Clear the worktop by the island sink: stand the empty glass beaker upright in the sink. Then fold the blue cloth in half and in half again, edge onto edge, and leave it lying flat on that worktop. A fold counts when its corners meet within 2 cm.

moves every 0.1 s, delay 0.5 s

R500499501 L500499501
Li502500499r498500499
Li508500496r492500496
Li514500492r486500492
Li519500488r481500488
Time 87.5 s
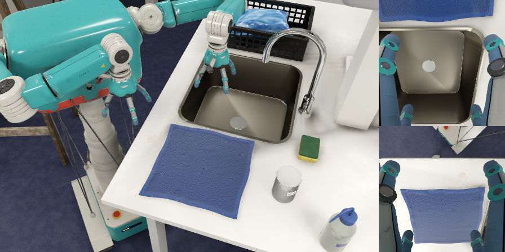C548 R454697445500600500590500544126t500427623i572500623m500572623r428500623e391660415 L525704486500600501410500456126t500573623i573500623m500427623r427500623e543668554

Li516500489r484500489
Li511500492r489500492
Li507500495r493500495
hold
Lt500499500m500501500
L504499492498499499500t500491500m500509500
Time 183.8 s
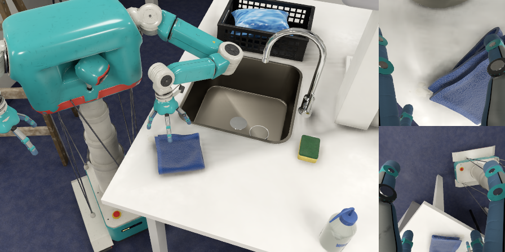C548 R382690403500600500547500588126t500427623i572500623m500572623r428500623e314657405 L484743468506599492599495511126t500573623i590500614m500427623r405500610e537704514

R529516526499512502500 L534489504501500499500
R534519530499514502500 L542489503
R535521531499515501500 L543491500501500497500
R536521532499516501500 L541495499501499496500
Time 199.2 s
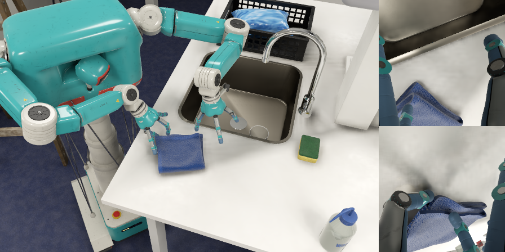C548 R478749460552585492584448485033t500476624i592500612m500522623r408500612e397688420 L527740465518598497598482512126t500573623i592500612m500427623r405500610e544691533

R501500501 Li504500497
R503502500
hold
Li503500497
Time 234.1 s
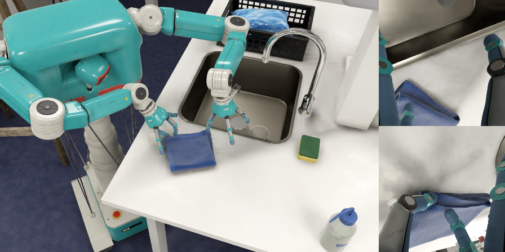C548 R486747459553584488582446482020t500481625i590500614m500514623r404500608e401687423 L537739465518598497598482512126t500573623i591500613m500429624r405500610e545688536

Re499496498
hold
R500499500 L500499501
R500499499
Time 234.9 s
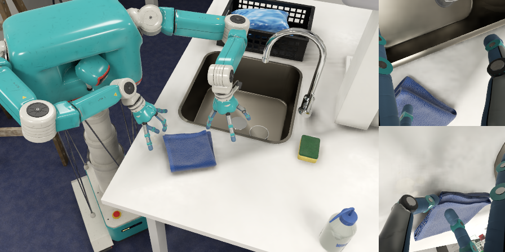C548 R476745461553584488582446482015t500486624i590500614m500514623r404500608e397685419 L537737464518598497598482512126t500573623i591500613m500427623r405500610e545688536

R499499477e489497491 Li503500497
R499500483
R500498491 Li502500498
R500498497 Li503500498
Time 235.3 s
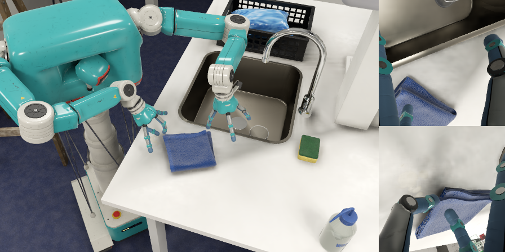C548 R476745456553584488582446482015t500486624i590500614m500514623r404500608e394684416 L537737465518598497598482512126t500573623i591500613m500427623r405500610e545688536

hold
hold
Li503500497
Li503500497
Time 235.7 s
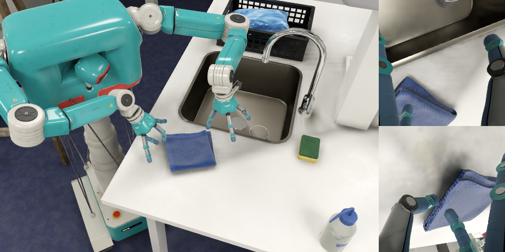C548 R476745447553584488582446482015t500486624i590500614m500514623r404500608e391683413 L537737464518598497598482512126t500573623i591500613m500427623r405500610e545687536

R503498506 L496500500i503500497
R511496514 L489504498i502500498
R518495521 L484506497
R521496525 L483507496
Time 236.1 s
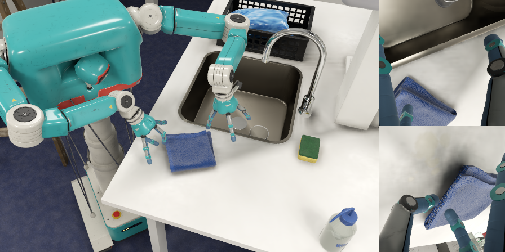C548 R476745447553584488582446482015t500486624i590500614m500514623r404500608e391683413 L537737464518598497598482512126t500573623i592500612m500427623r405500610e545687536

R522499523 L482507496
R522504518 L482507496i504500497
R517506512 L484507496
R510507507 L488508497
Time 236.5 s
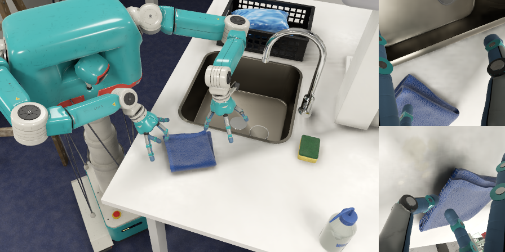C548 R481744452552584488582446482015t500486624i590500614m500514623r404500608e395684417 L534739464518598497598482512126t500573623i591500613m500427623r405500610e545689534

R504507503e500512504 L492508499i503500497
R501507501e498514502 L496509500i503500497
R500506501e498511501 L499508500i503500497
R500506501 L500506501i502500498
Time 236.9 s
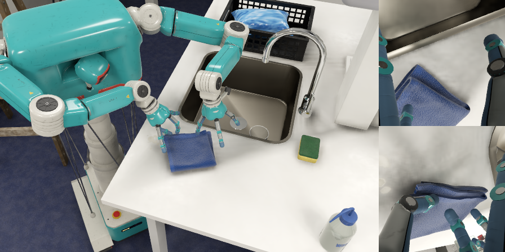C548 R490746459552584488582446482015t500486624i590500614m500514623r404500608e403686426 L526742461518598497598482512126t500573623i592500613m500427623r405500610e544693529

R500505501 L500504501
Rt500499500 L500504501
R499501500t500497501 L500503500i502500498
Li502500498m500501500
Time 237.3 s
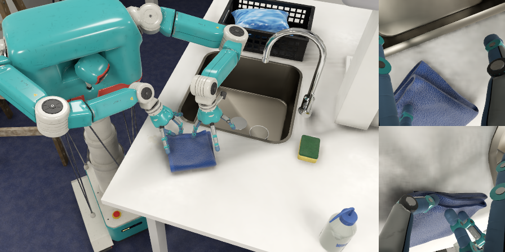C548 R491749460553584488582446482015t500486623i590500614m500514623r404500608e404690428 L524746461518598497598482512126t500573623i593500612m500427623r405500610e543695528

R500500500 L500500501i502500498
Rt500495502 L500500501
Lm500501500
Rt500494502 L502500501
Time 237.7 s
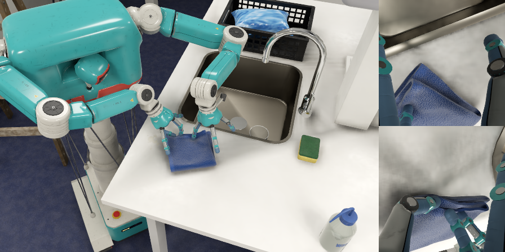C548 R491750460553584488582446482013t500488622i590500614m500514623r404500608e404691428 L524748461518598497598483512126t500573623i592500613m500427623r405500610e543696529

L504500501m500502500
Rt500494503 L506500501
Rt500494503 L507499501
Rt500493503 L507499502m500505502
Rt500493503 L507499502m500506503
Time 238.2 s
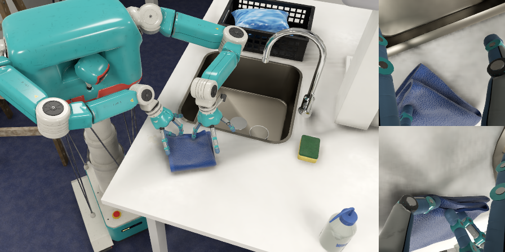C548 R491750460553584488582446482013t500488622i590500614m500514623r404500608e404692428 L524748461518598497598483512126t500573623i590500614m500426623r405500610e543696529

L505499501m500507503
Rt500493503
Lm500508503
Rt500492503 Lm500508504
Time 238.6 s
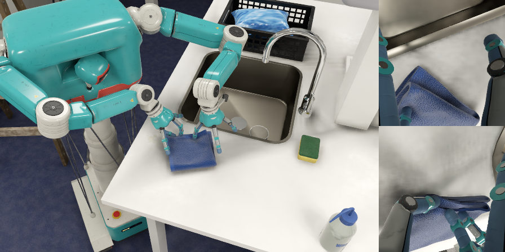C548 R491750460553584488582446482014t500487622i590500614m500514623r404500608e404691428 L527748461518598497598483512126t500573623i590500614m500424621r405500610e543696530

hold
R499499500 Lm500508504
R499496501t500492504 L499500500m500508503
R499494501 L498500500m500508503
R499496503
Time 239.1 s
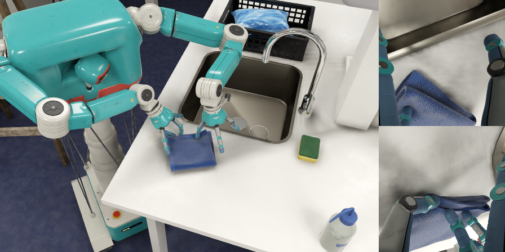C548 R491750460553584488582446482014t500487622i590500614m500514623r404500608e404691428 L528748462518598497598483512126t500573623i590500614m500426622r405500610e543695531

R499499504e498508501 Lm500507502
R500503503t500498500e497513502
R500505502t500500499e497512502
R500503501
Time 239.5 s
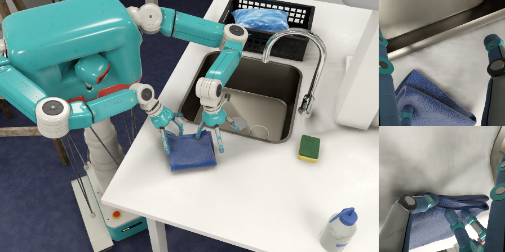C548 R491749460553584488582446482018t500483625i590500614m500514623r404500608e404691428 L528748461518598497598483512126t500573623i590500614m500427623r405500610e543696530

Rt500499500 Lm500504501
hold
Lm500503501
Rt500498501 L500499501
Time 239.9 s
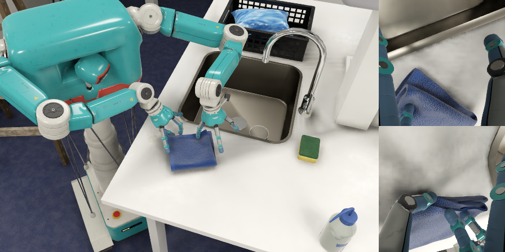C548 R491750461553584488582446482018t500483625i590500614m500514623r404500608e403694428 L528748461518598497598483512126t500573623i590500614m500429624r405500610e543695530

Rt500499501 L501494501m500503501
L502490502m500502501
L504489504
L505492505m500499500
L507495506m500497499
L508498507
